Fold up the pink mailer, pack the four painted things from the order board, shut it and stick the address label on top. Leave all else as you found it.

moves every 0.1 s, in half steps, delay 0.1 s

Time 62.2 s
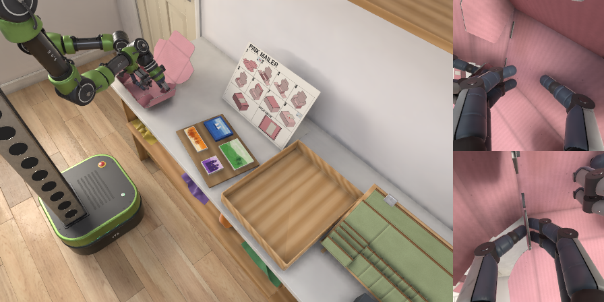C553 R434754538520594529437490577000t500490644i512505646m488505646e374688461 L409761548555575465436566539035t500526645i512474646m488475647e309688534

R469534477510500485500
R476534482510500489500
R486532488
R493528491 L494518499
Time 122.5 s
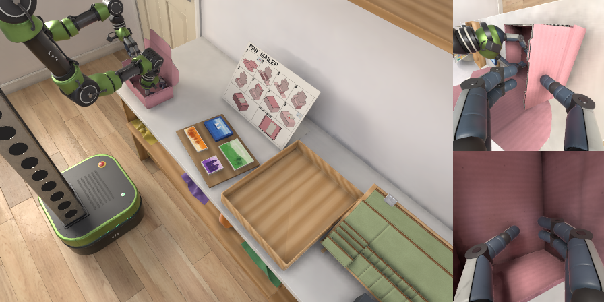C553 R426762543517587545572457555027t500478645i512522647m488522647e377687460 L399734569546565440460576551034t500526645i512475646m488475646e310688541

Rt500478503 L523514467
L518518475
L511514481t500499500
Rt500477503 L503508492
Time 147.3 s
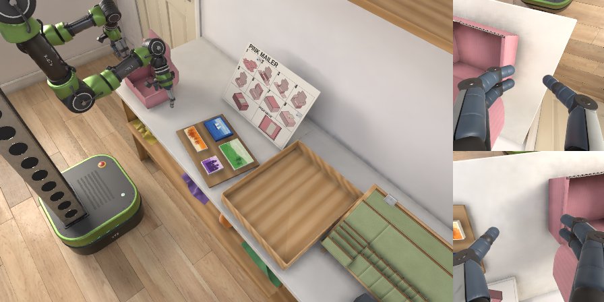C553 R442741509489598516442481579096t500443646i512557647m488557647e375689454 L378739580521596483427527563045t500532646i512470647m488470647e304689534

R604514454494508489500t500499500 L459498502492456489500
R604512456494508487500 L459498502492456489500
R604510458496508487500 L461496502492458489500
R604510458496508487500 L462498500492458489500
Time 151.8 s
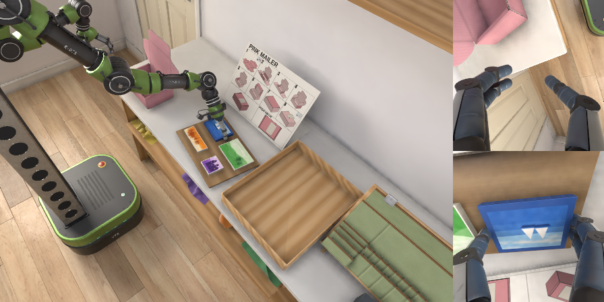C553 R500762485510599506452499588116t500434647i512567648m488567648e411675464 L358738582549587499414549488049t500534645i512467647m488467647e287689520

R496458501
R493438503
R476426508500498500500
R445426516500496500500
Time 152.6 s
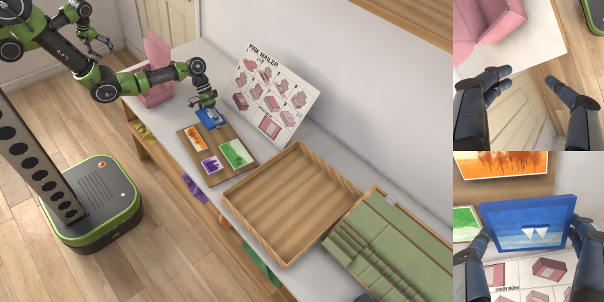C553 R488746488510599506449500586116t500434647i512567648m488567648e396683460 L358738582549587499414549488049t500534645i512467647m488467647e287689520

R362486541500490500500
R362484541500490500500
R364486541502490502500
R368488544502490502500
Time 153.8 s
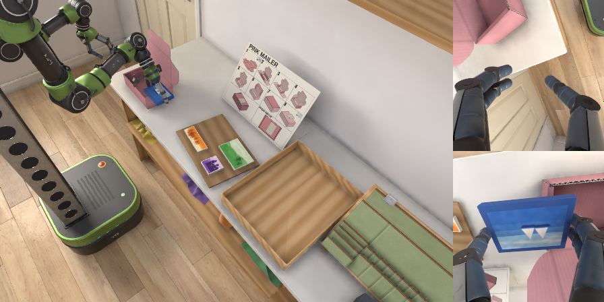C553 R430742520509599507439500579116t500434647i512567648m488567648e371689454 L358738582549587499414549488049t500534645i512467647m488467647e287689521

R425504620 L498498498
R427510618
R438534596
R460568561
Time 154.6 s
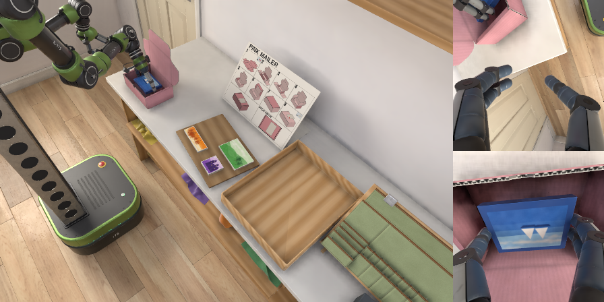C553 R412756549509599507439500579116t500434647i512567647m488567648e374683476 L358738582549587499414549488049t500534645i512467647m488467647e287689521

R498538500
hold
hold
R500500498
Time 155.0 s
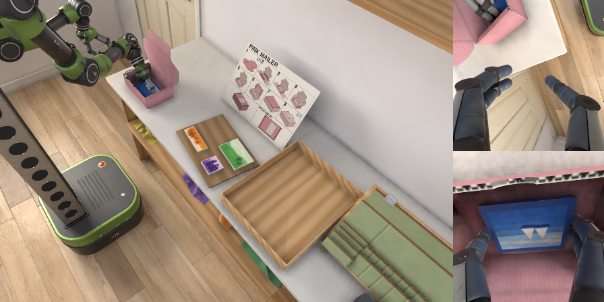C553 R412764549509599507439500579116t500434647i512567647m488567648e374683478 L358738582549587499414549488049t500534645i512467647m488467647e287689521

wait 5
R502500498
hold
hold
hold
Rt500508502i500492502m500492502
Rt500503501i500497501m500497501
Rt500499500i500501500m500501500
Rt500498500i500502500m500502500
Rt500497500i500503500m500503500
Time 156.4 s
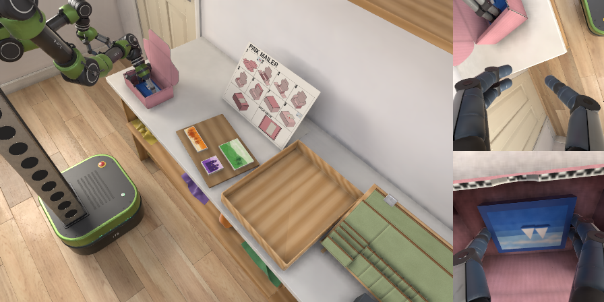C553 R413764549509599507439499579118t500432647i512568647m488568647e374682478 L358738582549587499414549488049t500534645i512467647m488467647e287689521

Rt500497500i500503500m500503500
Ri500503500
hold
R498496498
R498484498
R498468500
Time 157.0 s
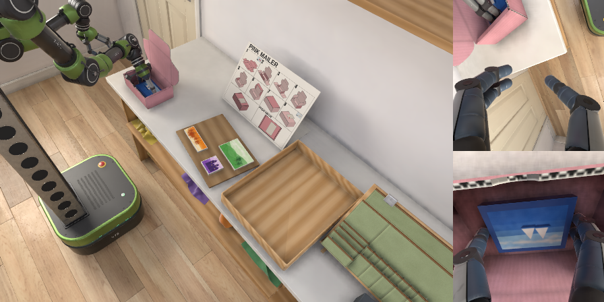C553 R413764549509599507439500579126t500429647i512572647m488572647e374683478 L358738582549587499414549488049t500534645i512467647m488467647e287689521

R500446500t500498500i500501500m500501500
R501426496t500497500m500502500
R506408485t500497499
R517402470
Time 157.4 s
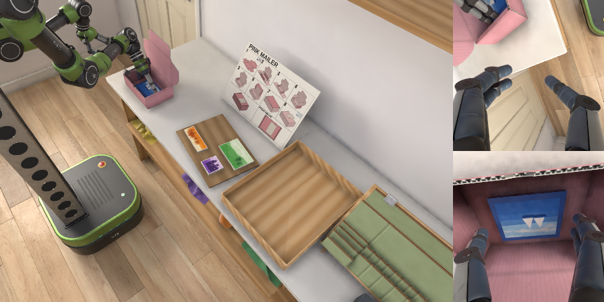C553 R413755549509599507439499579126t500426646i512573647m488573647e374683476 L358738582549587499414549488049t500534645i512467647m488467647e287689521

R536426437t500499499m500500499
R553458405
R567486381
R573496372i500501500m500501500
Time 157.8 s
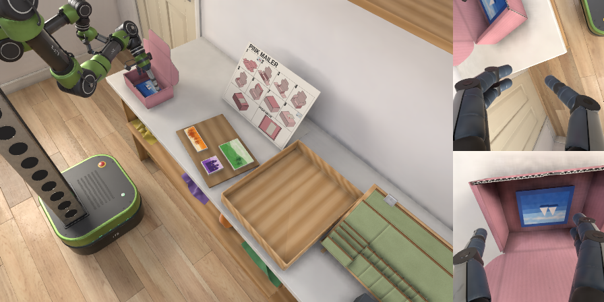C553 R419744539508599508439499579126t500425646i512573647m488573647e373686468 L358738582549587499414549488049t500534645i512467647m488467647e287689521

R575498372
R574498374
R580498379
R587496382500502498500
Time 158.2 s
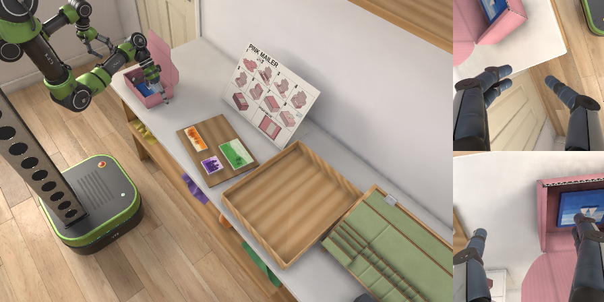C553 R432743518508599508439499579126t500425645i512575647m488574647e371689454 L358738582549587499414549488049t500534645i512467647m488467647e287689521

R596496392500504498500
R605496401498506498500
R611498410498506498500
R615500415498506498500
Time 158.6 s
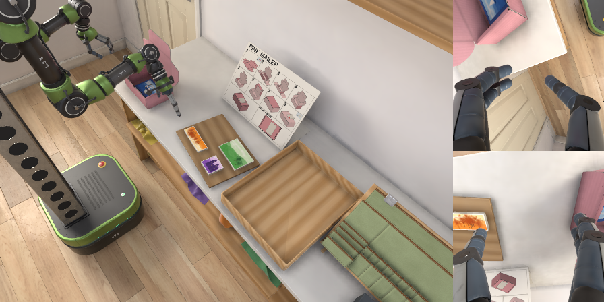C553 R448743500508599508440498580126t500425645i512575647m488574647e370689449 L358738582549587499414549488049t500534645i512467647m488467647e287689521

R616502417498508498500
R616504417498508498500
R616504417498508498500
R617504415500508498500
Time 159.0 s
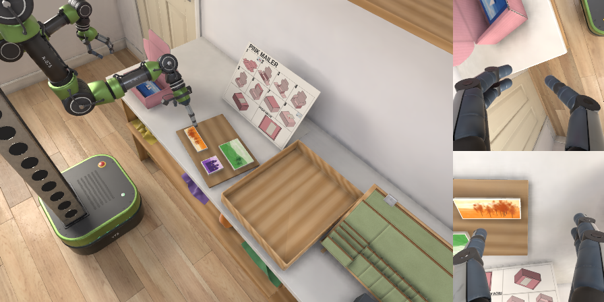C553 R467743486508599507443499582126t500425645i512575647m488574647e376689451 L358738582549587499414549488049t500534645i512467647m488467647e287689521

R617504415500508498500
R617502415500508498500
R618504419498506498500
R618504421498506498500
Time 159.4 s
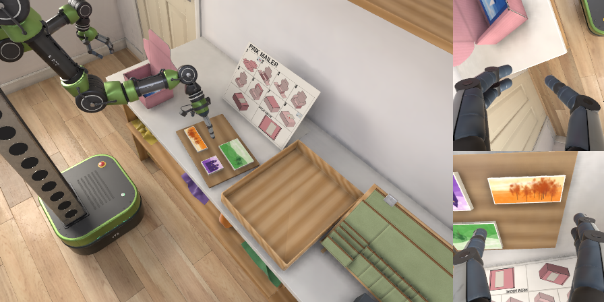C553 R487744472509599507447499585126t500425645i512575647m488574647e388686453 L358738582549587499414549488049t500534645i512467647m488467647e287689521

R620502420498508498500
R618500417500508498500
R614500419500508498500
R601506427500506498500
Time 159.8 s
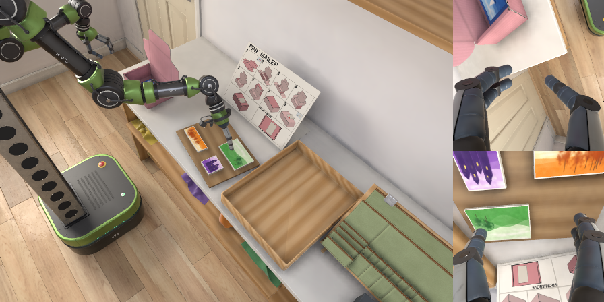C553 R507745459509599507450499587126t500425645i512575647m488574647e405680453 L358738582549587499414549488049t500534645i512467647m488467647e287689521

R573524447
R543542468
R518536487
R505520497
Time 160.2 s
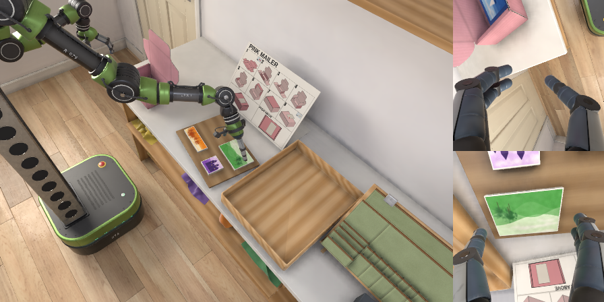C553 R519750450510599507452499588126t500425645i512575647m488574647e420671451 L358738582549587499414549488049t500534645i512467647m488467647e287689520

R500504500
hold
hold
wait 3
R496496501
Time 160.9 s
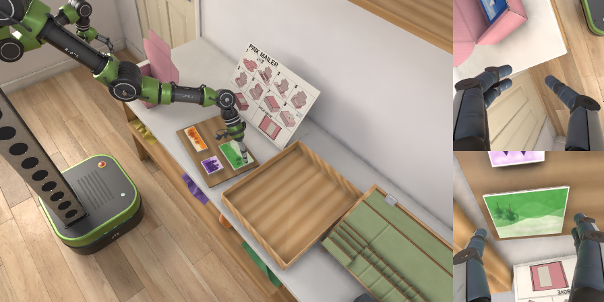C553 R519752450510599506452499588126t500425645i512575647m488574647e422670451 L358738582549587499414549488049t500534645i512467647m488467647e287689520

R494496501
hold
hold
hold
R498520498500502500500t500496498i500503498m500504498
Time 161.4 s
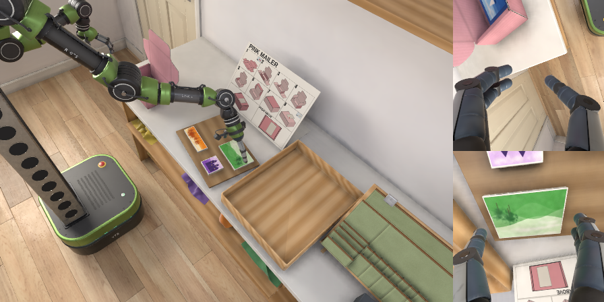C553 R519752450510599506452499588126t500425645i512575647m488574647e422670451 L358738582549587499414549488049t500534645i512467647m488467647e287689521

R498540498t500489493i500510493m500511493
R499550496i500510493
R498546498
R498536498
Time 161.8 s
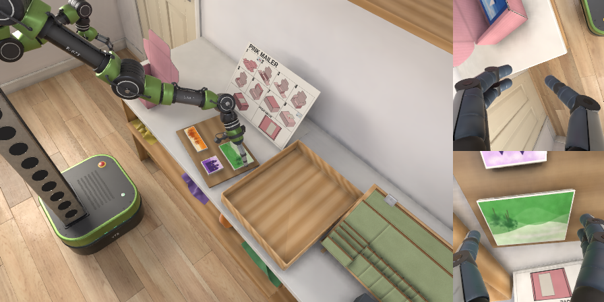C553 R519758450510599506453499588126t500416640i512582642m488583641e425668451 L358738582549587499414549488049t500534645i512467647m488467647e287689521

R498526500
R496514499
hold
hold
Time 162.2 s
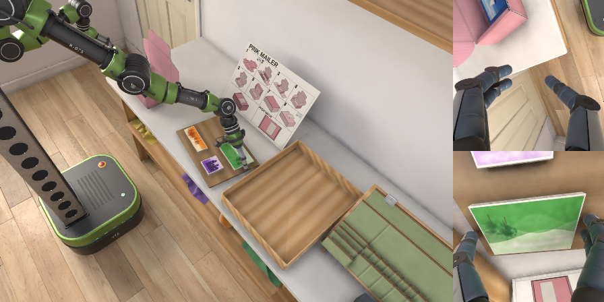C553 R519763450510599506453499588126t500414639i512585640m488585640e430663452 L358738582549587499414549488049t500534645i512467647m488467647e287689520

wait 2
Rt500506504i500492505m500492505
Rt500510507i500489507m500489507
Ri500489506m500489506
Rt500511504i500488504m500488504
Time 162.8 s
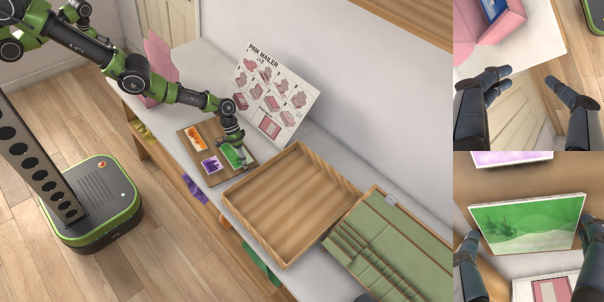C553 R519763450510599506453499588126t500418642i512580643m488580643e430663452 L358738582549587499414549488049t500534645i512467647m488467647e287689520

Rt500503501i500498501m500498501
Rt500508503i500496502m500495502
Rt500513505i500492503m500491503
Rt500514505i500489504m500489504
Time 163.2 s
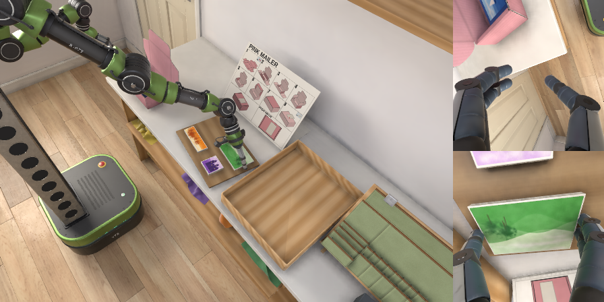C553 R519763450510599506453499588126t500422644i512577645m488577645e431662452 L358738582549587499414549488049t500534645i512467647m488467647e287689521

R496492501m500488504
R496478499i500489504
R496458501
R492434501
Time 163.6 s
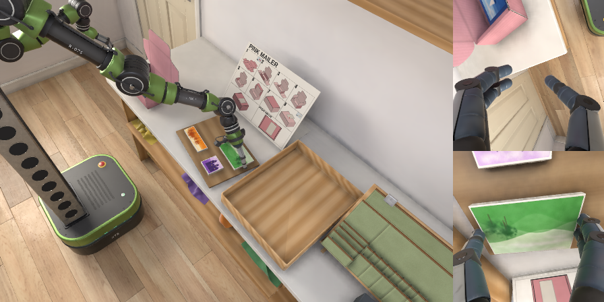C553 R519761450510599506453499588126t500423644i512577645m488577645e429664452 L358738582549587499413549488049t500534645i512467647m488467647e287689521

R474424514500498500500
R442426533500496500500
R410442555500494500500
R390462572500492500500
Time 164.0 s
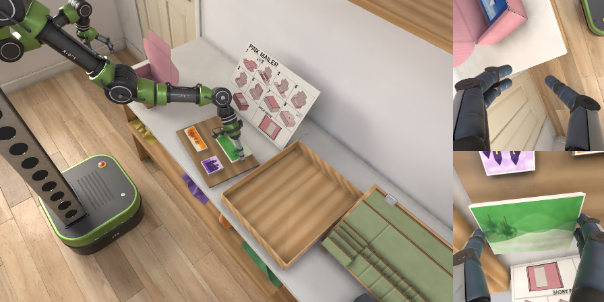C553 R514750453510599506452499588126t500423644i512577645m488576645e418673451 L358738581549587499413549488049t500534645i512467647m488467647e287689520

R382478581500492500500
R379486586500492500500
R380490584500492500500
R380492580500492502500
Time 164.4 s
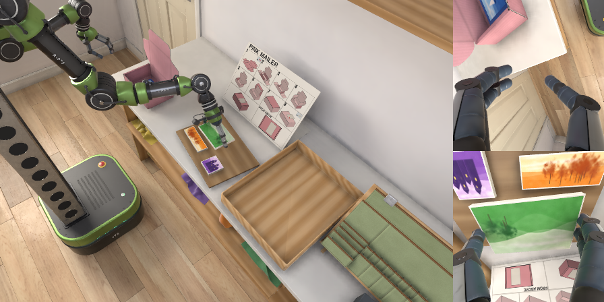C553 R495746466511599506448500586126t500423644i512577645m488576645e399683453 L358738582549587499414549488049t500534645i512467647m488467647e287689521

R380492578500492502500
R380492578
R380492580502492500500
R378492582502492500500
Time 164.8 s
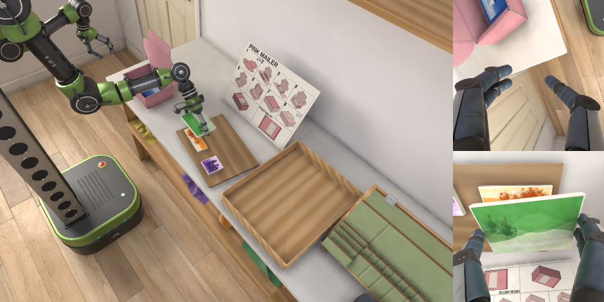C553 R475745479510599506445500583126t500423644i512577645m488576645e383687452 L358738582549587499414549488049t500534645i512467647m488467647e287689521

R378492584502492502500
R376492582500492502500
R380492582500492502500
R381492587
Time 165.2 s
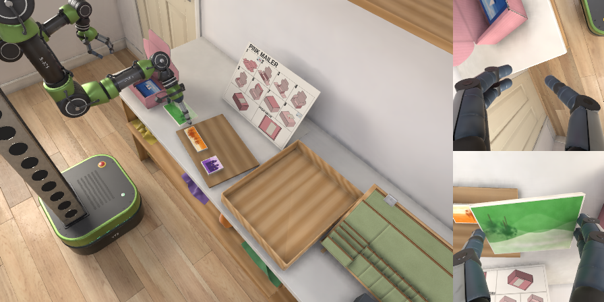C553 R455743493510599507441500581126t500423644i512577645m488576645e372689449 L358738582549587499414549488049t500534645i512467647m488467647e287689521

R388494594502494500500
R397498601
R408498611
R419498619
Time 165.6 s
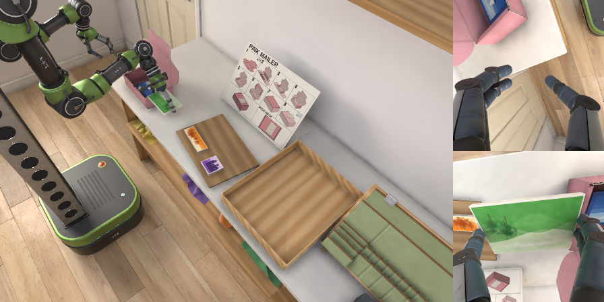C553 R439742506510599507439500579126t500424644i512577645m488576645e368689448 L358738582549587499414549488049t500534645i512467647m488467647e287689521

R424500624
R428500624m500487504
R426500626
R424500626
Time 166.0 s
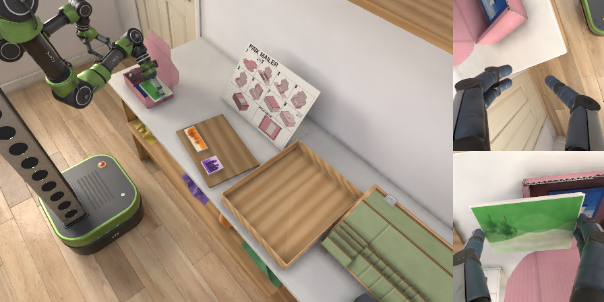C553 R425742529510599508438500579126t500423644i512576645m488576645e372688457 L358738582549587499414549488049t500534645i512467647m488467647e287689521

R428516612
R441546590
R460570559
R479580529
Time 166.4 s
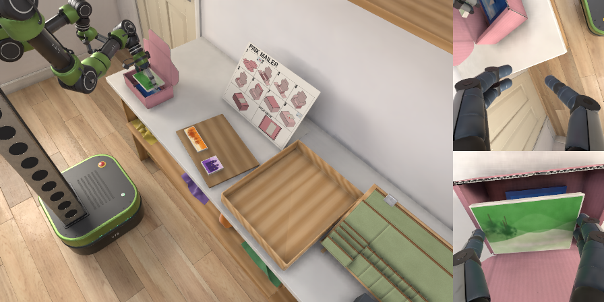C553 R414747547510599507438500579126t500423644i512576645m488576645e373685472 L358738582549587499414549488049t500534645i512467647m488467647e287689521

R493574509
R498560500
R500540498
R500522498
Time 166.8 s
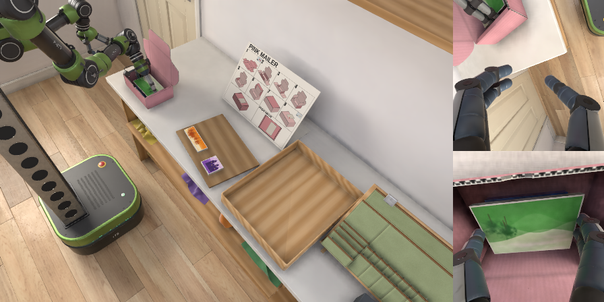C553 R412759549509599507438500579126t500423644i512576645m488576645e374683477 L358738582549587499414549488049t500534645i512467647m488467647e287689521

hold
hold
hold
hold
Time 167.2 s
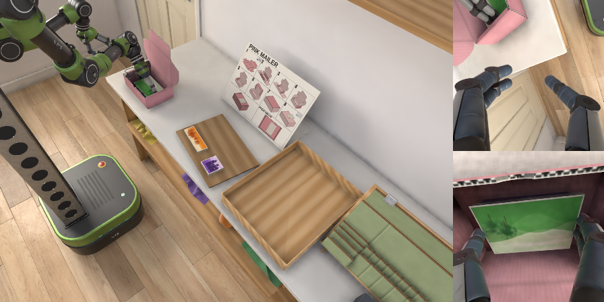C553 R412761549509599508438500579126t500423644i512576645m488576645e374683478 L358738582549587499414549488049t500534645i512467647m488467647e287689521

hold
R501498496
hold
R501498496i500491503
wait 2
Rt500506503i500496502m500494503
Rt500501500i500500501m500500501
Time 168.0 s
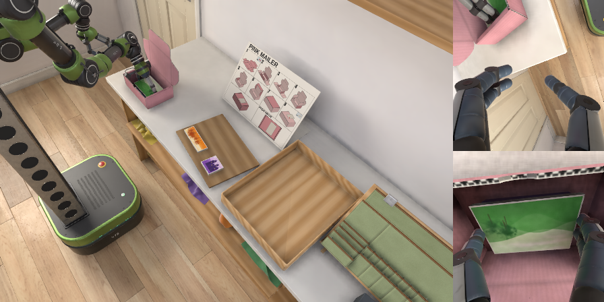C553 R413761549509599508438500579126t500423644i512576645m488576645e374683477 L358738582549587499414549488049t500534645i512467647m488467647e287689521

Rt500499500i500502499m500501500
Rt500497499i500502498m500502499
Rt500496498i500503497m500503498
Rt500493496i500507496m500507496
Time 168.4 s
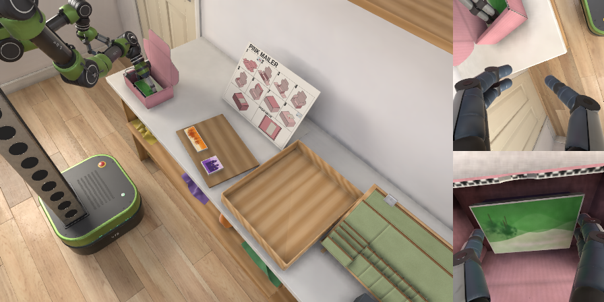C553 R413761549509599508438500579126t500422644i512578645m488578645e374683477 L358738582549587499414549488049t500534645i512467647m488467647e287689521

Rt500496497i500505497m500505497
R500500498i500501499m500503498
R501492496i500499501m500500499
R501480496t500501500i500499501m500499500
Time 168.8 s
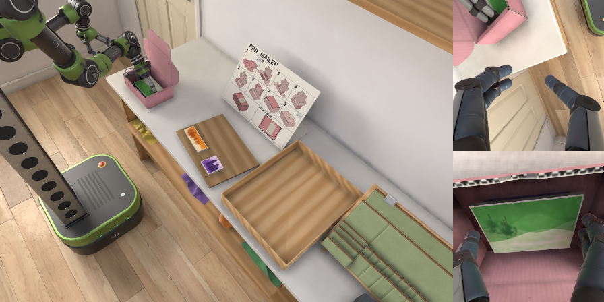C553 R413761549509599508438500579126t500416640i512583641m488583642e374683477 L358738582549587499414549488049t500534645i512467647m488467647e287689521

R501460496
R501438496
R506424485
R520420463
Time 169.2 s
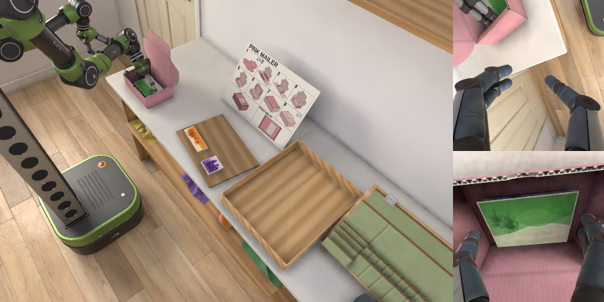C553 R413756549509599508438499579126t500417640i512582642m488582642e374684476 L358738582549587499414549488049t500534645i512467647m488467647e287689521

R539434433
R555458405
R567482385
R572494374
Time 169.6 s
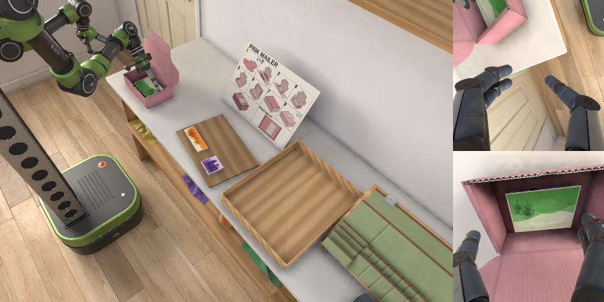C553 R418744540509599508438499579126t500417640i512582642m488582642e373686467 L358738582549587499414549488049t500534645i512467647m488467647e287689521

R575498372
R574500374
R576500376498502500500
R579502381498504500500
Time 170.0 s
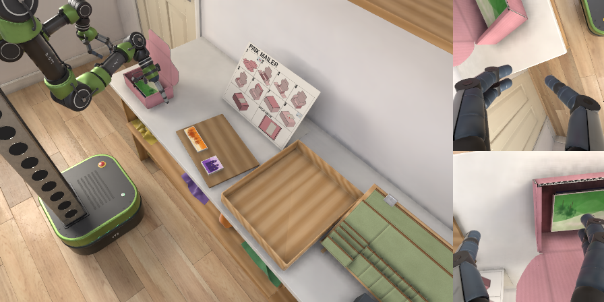C553 R431744520509599508438499579126t500417640i512582642m488582642e371689454 L358738582549587499414549488049t500534645i512467647m488467647e287689521

R585502386498506498500
R590502391498510498500
R593502395498512498500
R595502399498512498500
